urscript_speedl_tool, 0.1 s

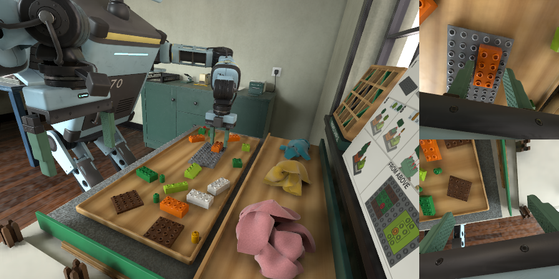R -216 184 335, 0 100 0, -37 0 -93, 110. L 60 329 755, 0 100 0, 94 0 -35, 45. Base. Camera 373, 3 39 92, 100 -7 0

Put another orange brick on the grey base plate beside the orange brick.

speedl(in_tool([0.000, 0.000, 0.000, 0.00, 0.00, 0.00]), a=5) # right
rq_move(0) # right
speedl(in_tool([0.011, 0.002, -0.018, 0.00, 0.00, 0.00]), a=5) # left
rq_move(152) # left
set_base([0.000, 0.000, 0.00])
